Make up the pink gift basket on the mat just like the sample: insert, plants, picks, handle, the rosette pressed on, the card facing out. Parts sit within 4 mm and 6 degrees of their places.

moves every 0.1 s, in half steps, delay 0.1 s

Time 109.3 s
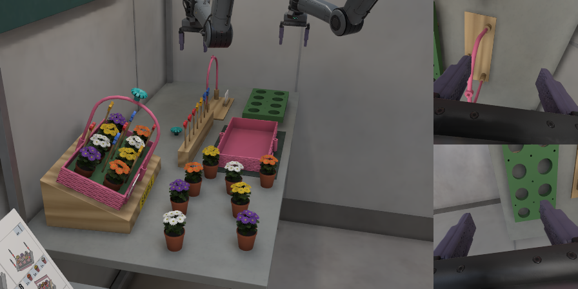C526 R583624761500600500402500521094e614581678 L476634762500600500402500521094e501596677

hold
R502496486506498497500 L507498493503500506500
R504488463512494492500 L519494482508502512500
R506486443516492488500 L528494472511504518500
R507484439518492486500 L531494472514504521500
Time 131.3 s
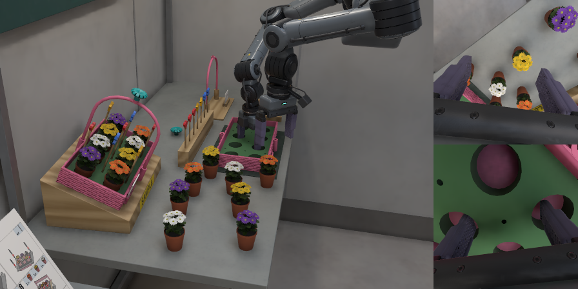C526 R534698673500600500557500418093e557592733 L538644555500600500416500446094e591547513

R505404513e485448537 L412546495500500500492
R517408526500496500500e488444546 L409550496
R523414543500492500500e493436556 L405550494
R534430561501490499500e502434566 L406550496
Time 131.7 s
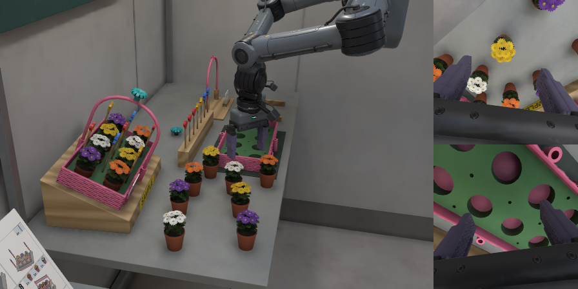C526 R537678679499600500560501420093e555579744 L517655554500600500416500446090e575559518

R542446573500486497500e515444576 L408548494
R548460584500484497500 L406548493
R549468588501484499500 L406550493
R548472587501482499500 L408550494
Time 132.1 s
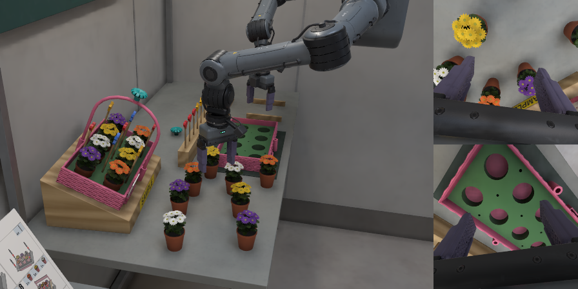C526 R547668697499600500568501427093e561570762 L497666553500600501416500446086e559570527

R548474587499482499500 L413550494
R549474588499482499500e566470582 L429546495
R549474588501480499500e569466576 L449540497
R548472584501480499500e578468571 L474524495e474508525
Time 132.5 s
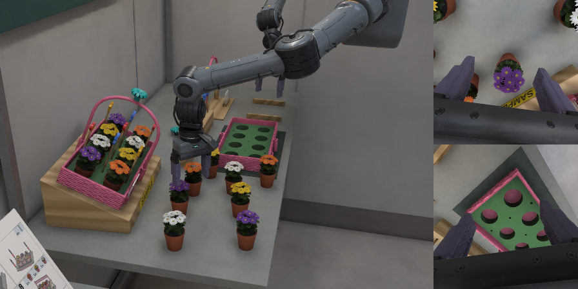C526 R558662716500600500578500438093e575563781 L481676552500600500416500446086e547578539

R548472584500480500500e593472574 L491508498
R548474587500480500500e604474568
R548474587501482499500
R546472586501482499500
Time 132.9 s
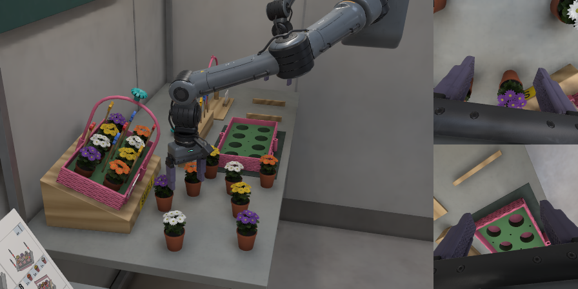C526 R568655735500600500587500450093e598557795 L480677552500600500416500446086e546577540

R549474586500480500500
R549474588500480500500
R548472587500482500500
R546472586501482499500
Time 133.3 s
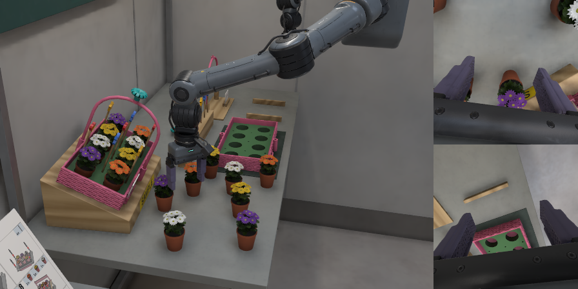C526 R579649754500600500593500463093e628555802 L480677552500600500416500446086e546577540

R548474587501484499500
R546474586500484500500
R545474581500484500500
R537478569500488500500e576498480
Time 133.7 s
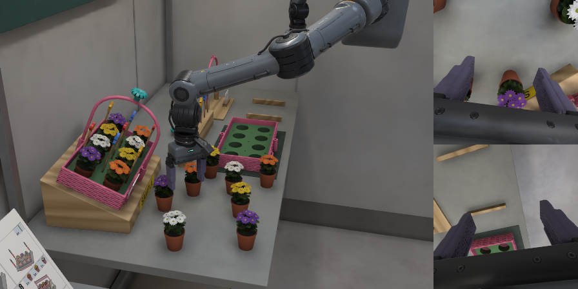C526 R590643773500600499597500475093e655556799 L480677552500600500416500446086e546577540

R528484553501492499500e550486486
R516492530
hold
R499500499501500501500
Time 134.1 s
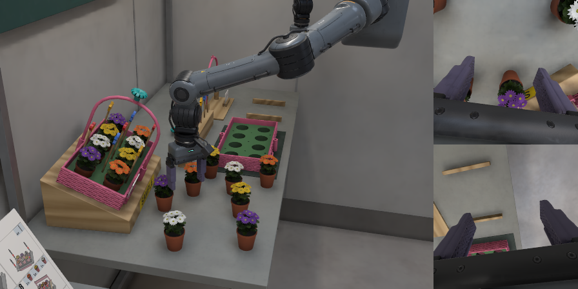C526 R594641780500600500598500479093e661555797 L480677552500600500416500446086e546577540

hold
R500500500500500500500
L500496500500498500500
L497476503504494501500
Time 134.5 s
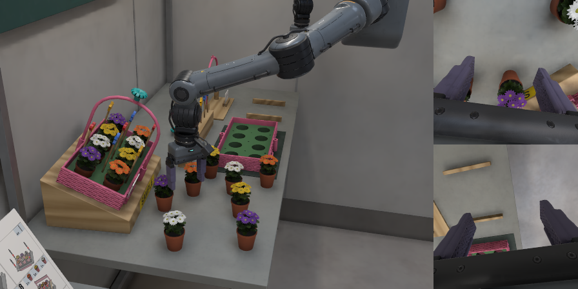C526 R594641780500600500598500479093e662555797 L480677552500600500416500445086e546577540

L495458509507488504500
L493452510507484507500
L493458510509486505500
L496476507506492503500
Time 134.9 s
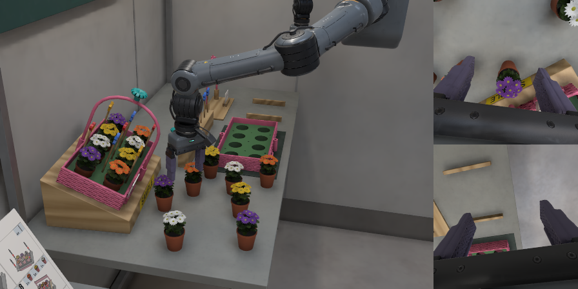C526 R594641780500600500598500479093e662555797 L479668554496600505422500437086e549574536

L499492501501496501500
hold
hold
B501500500
B509502500
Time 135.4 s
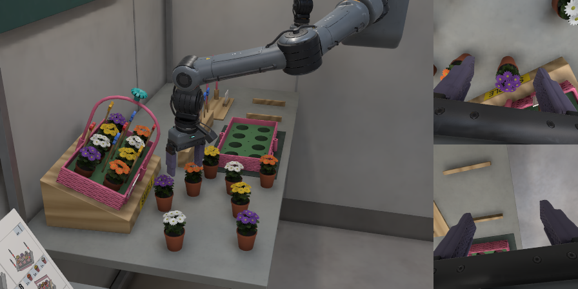C526 R593641780500600500598500479093e661555797 L479667554495600506423500436086e550573535

L499500501 B523506501
B534509502
B536509502
B527506502
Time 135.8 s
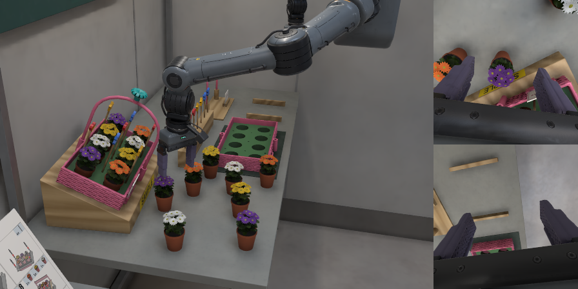C526 R582641780500600500598500479093e648555796 L468666553494600506423500436086e537573534

hold
hold
hold
hold
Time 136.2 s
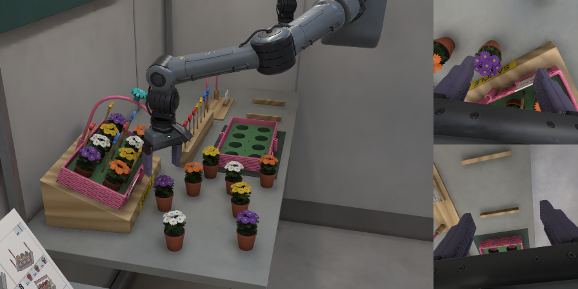C526 R577641780500600500598500480093e645555796 L464667553495600506424500435086e535573534

hold
hold
hold
hold
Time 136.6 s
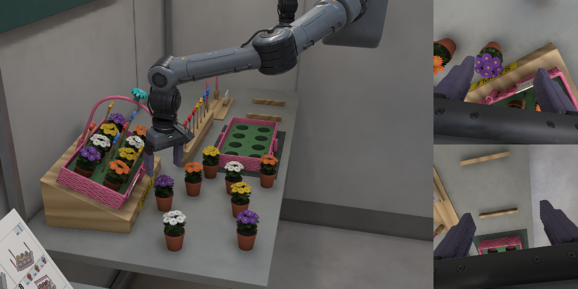C526 R577641780500600500598500480093e645555796 L464667553495600506424500435086e535573534

L509512508506490505500
L518522516510478509500
L522526517512474511500
L516522518512474514500
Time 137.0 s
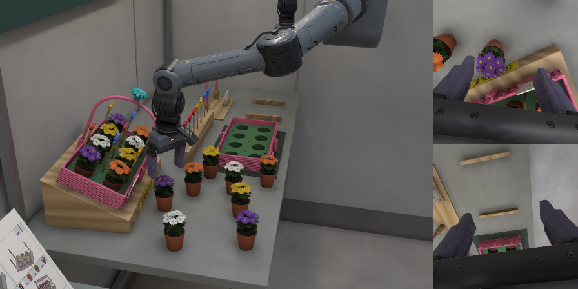C526 R577641780500600500598500480093e645555796 L466670555490599510431500428086e540574530

L515522516511474515500
L516522515511474515500
L513522515511474515500
L515524513511474515500
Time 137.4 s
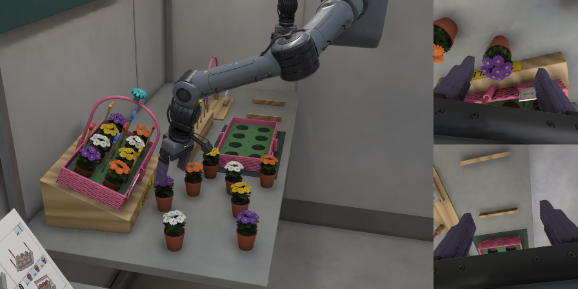C526 R577641780500600500598500480093e645555796 L469675559476596514447499415086e549574525

L516528515509478514500
L516530512506482514500
L509518508503488508500
L504506501
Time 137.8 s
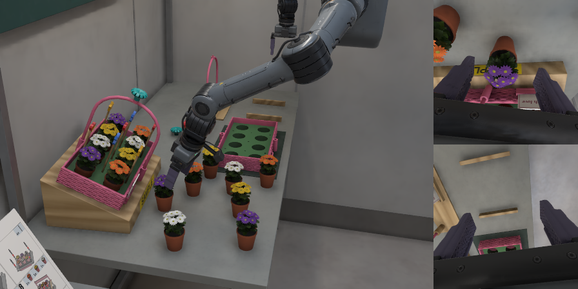C526 R577641780500600500598500480093e645555796 L473681562465592515461500408086e553575522

hold
hold
L472508513
L446518524
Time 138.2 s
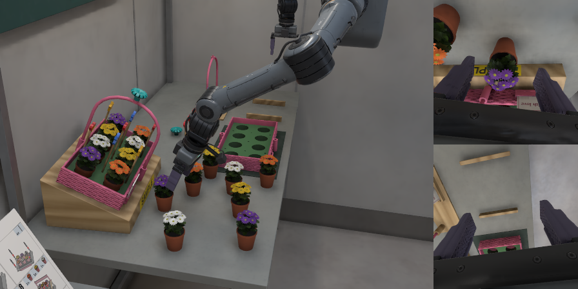C526 R577641780500600500598500480093e645555796 L472681562464592515462500408086e552576524

L439532528500502500500
L450544522
L472552513
L492550503
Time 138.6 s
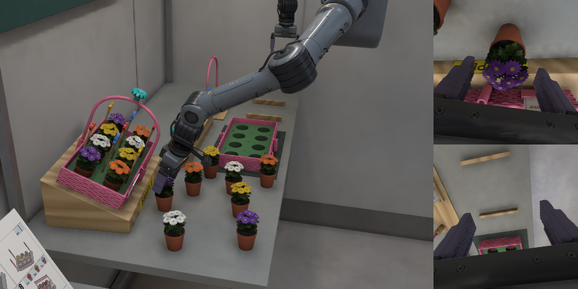C526 R577641780500600500598500480093e645555796 L460689567464592515461500408086e543586533

L501532499
hold
hold
L501498499500500500476
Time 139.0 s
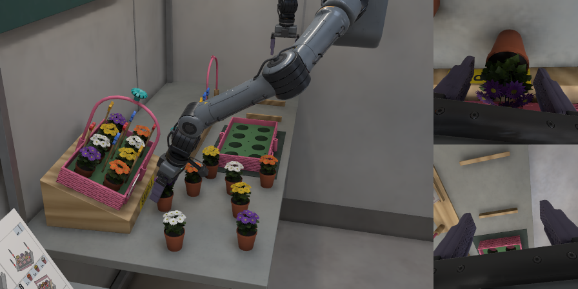C526 R577641780500600500598500480093e645555796 L460695567464592515461500408086e543588534

hold
L500500500
hold
hold
